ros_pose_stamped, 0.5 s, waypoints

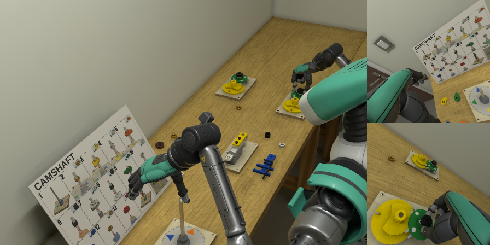R 441 -538 59, 1 0 -100, 98 -21 1, 11, tips 12 28 125, 16 65 125, 6 44 70, -10 40 63, -21 40 56. L 408 432 303, 0 0 -100, -97 -26 0, 96, tips 15 12 123, 21 -106 124, 4 -106 125, -13 -107 122, -28 -104 102. Base. Camera -103 1050 1059, 47 -67 -57, -83 -55 -4
right_pose: {position: {x: 0.4413, y: -0.5379, z: 0.0593}, orientation: {x: 0.778, y: 0.628, z: 0.001, w: 0.004}}
right_gripper: {position: 0.0109}
right_thumb: {thumb_x: 0.0123, thumb_y: 0.0285, thumb_z: 0.1250}
right_index: {index_x: 0.0163, index_y: 0.0648, index_z: 0.1253}
right_middle: {middle_x: 0.0063, middle_y: 0.0440, middle_z: 0.0701}
right_ring: {ring_x: -0.0100, ring_y: 0.0402, ring_z: 0.0631}
right_little: {little_x: -0.0214, little_y: 0.0402, little_z: 0.0565}
left_pose: {position: {x: 0.4076, y: 0.4323, z: 0.3030}, orientation: {x: 0.794, y: -0.608, z: 0.001, w: 0.000}}
left_gripper: {position: 0.0960}
left_thumb: {thumb_x: 0.0151, thumb_y: 0.0120, thumb_z: 0.1231}
left_index: {index_x: 0.0211, index_y: -0.1057, index_z: 0.1242}
left_middle: {middle_x: 0.0040, middle_y: -0.1062, middle_z: 0.1253}
left_ring: {ring_x: -0.0125, ring_y: -0.1069, ring_z: 0.1215}
left_little: {little_x: -0.0281, little_y: -0.1044, little_z: 0.1022}
base: {forward: 0.0000, left: 0.0000, turn_left: 0.000}

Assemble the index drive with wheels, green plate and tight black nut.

right_pose: {position: {x: 0.4413, y: -0.5375, z: 0.0597}, orientation: {x: 0.778, y: 0.628, z: 0.001, w: 0.004}}
right_gripper: {position: 0.0169}
right_thumb: {thumb_x: 0.0053, thumb_y: 0.0254, thumb_z: 0.1250}
right_index: {index_x: 0.0233, index_y: 0.0682, index_z: 0.1254}
right_middle: {middle_x: 0.0063, middle_y: 0.0440, middle_z: 0.0693}
right_ring: {ring_x: -0.0100, ring_y: 0.0402, ring_z: 0.0632}
right_little: {little_x: -0.0212, little_y: 0.0402, little_z: 0.0568}
left_pose: {position: {x: 0.4076, y: 0.4326, z: 0.3028}, orientation: {x: 0.794, y: -0.608, z: 0.001, w: 0.001}}
